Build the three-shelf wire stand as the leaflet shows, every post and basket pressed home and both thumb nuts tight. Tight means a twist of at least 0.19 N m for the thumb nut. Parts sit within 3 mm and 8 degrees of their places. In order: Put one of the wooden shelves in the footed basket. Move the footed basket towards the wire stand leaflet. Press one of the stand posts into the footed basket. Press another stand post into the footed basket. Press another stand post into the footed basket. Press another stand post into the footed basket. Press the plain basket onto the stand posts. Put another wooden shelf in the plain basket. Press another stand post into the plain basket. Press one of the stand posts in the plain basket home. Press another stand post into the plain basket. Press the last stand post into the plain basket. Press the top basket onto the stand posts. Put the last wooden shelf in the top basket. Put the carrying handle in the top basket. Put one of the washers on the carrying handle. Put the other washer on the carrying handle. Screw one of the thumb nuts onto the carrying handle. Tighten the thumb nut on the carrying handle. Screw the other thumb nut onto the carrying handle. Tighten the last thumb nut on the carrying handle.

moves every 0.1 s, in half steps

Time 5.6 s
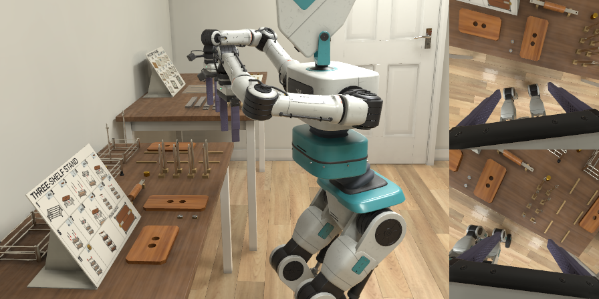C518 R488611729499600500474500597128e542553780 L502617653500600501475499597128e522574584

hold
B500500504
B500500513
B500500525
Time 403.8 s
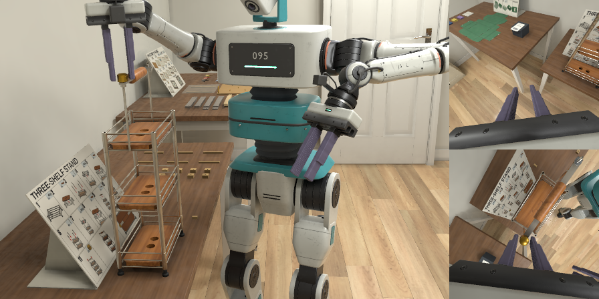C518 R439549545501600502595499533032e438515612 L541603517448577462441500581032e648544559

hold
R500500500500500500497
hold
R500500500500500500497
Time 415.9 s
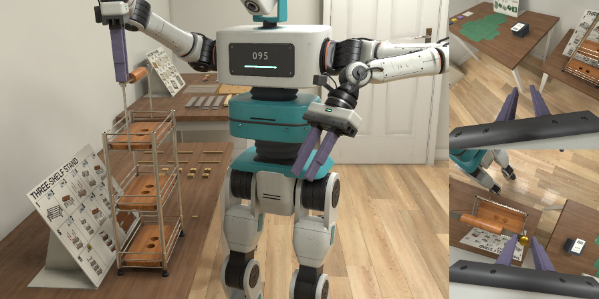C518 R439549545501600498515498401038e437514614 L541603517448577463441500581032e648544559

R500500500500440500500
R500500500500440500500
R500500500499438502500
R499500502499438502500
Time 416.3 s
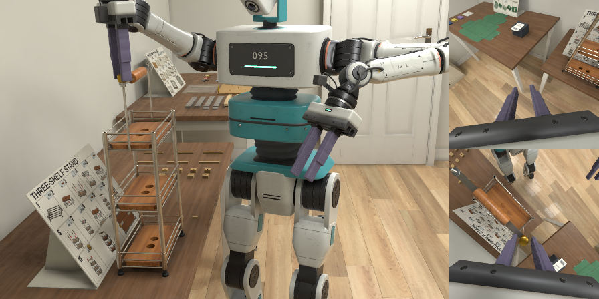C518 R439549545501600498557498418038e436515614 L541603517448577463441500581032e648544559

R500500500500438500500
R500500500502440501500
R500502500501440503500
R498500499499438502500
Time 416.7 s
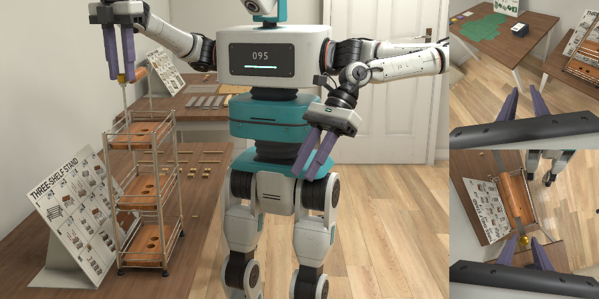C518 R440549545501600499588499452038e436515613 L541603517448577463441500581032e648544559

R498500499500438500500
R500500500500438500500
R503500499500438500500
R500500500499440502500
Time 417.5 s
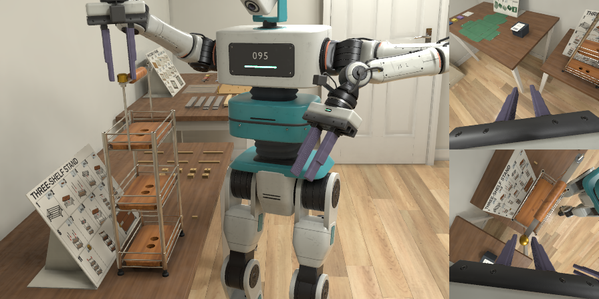C518 R439549545501600499595500532038e436516613 L541603517448577462441500581032e648544559

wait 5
R500500500500500500497
hold
hold
hold
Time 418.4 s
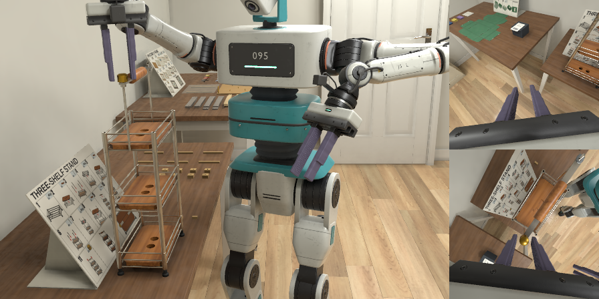C518 R439549545501600499595500532035e436516613 L541603517448577462441500581032e648544559

hold
R500500500500500500497
hold
R500500500500500500497
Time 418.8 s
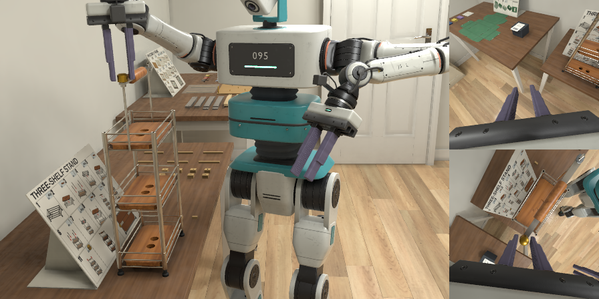C518 R439549545501600499595500532029e436516613 L541603517448577462441500581032e648544559

hold
R500500500500500500497
hold
R500500500500500500497
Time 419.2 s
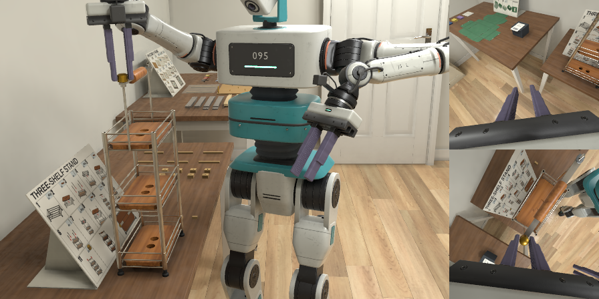C518 R439549545501600499595500532024e436516613 L541603517448577462441500581032e648544559

hold
R500500500500500500497
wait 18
R500500500500504500500
R500500500500516500500
R500500500500526500500
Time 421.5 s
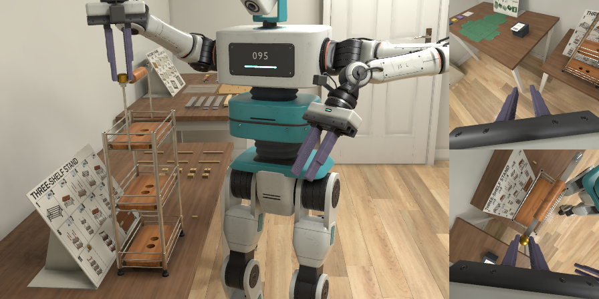C518 R439549545500600499596500527024e436516613 L541603517448577462441500581032e648544559

R500500500501530498500
R500500500501532498500
R500500500500532500500
R500500500500530500500
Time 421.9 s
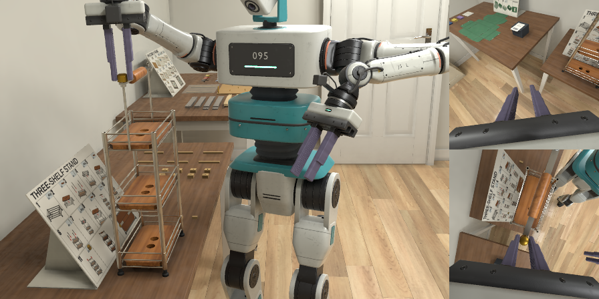C518 R439549545501600499600499504024e436516613 L541603517448577462441500581032e648544559

R500500500500530500500
R500500500500530500500
R500500500500530500500
R500500500500532500500
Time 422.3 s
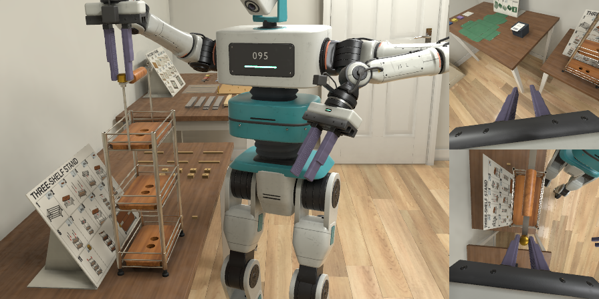C518 R439549545500600499598499481024e436516613 L541603517448577462441500581032e648544559

R500500500500532500500
R500500500501530498500
R500500500501530498500
R500500500498530499500
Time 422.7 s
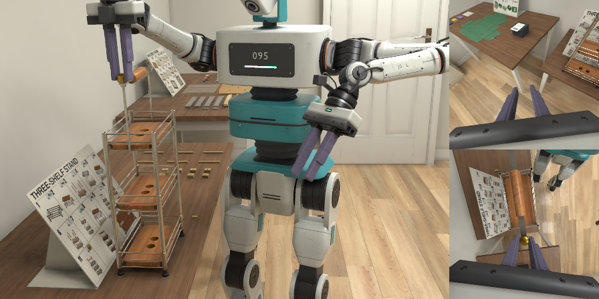C518 R439549545501600499591499459024e437516613 L541603517448577462441500581032e648544559

R500500500498530499500
R500500500500530500500
R500500500500530500500
R500500500500526500500
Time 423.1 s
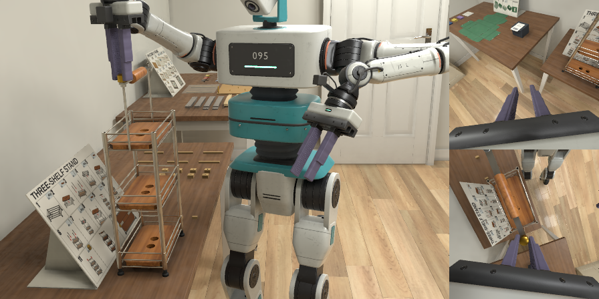C518 R439549545501600499579499439024e436515613 L541603517448577463441500581032e648544559

R500500500500514500500
hold
hold
R500500500501510498500
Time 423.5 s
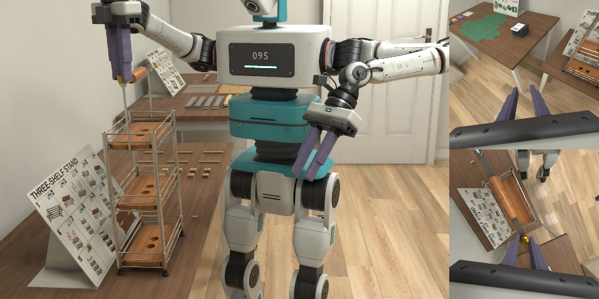C518 R439549545500600499575499434024e436515613 L541603517448577462441500581032e648544559

R500500500501536498500
R500500500500558500500
R500500500498568499500
R500500500498568499500
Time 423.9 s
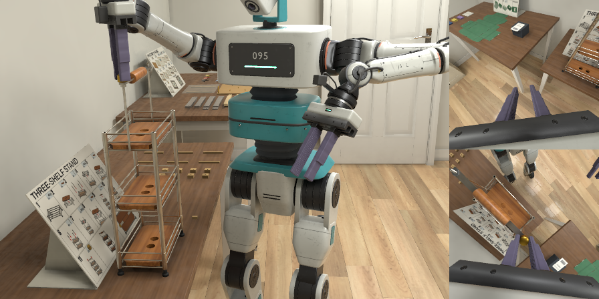C518 R439549545501600498546498411024e436515613 L541603517448577462441500581032e648544559

R500500500501568498500
R500500500501568498500
R500500500500568500500
R500500500500568500500
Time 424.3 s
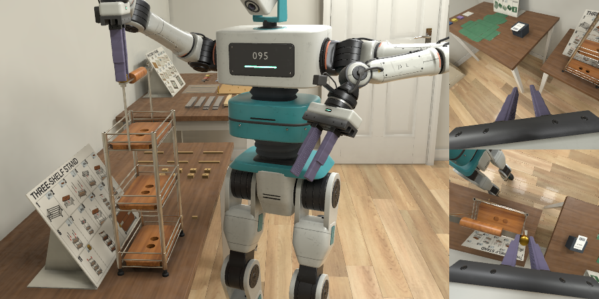C518 R439549545500600498496498400024e437515613 L541603517448577463441500581032e648544559

R500500500498568499500
R500500500498568499500
R500500500501568498500
R500500500501568498500
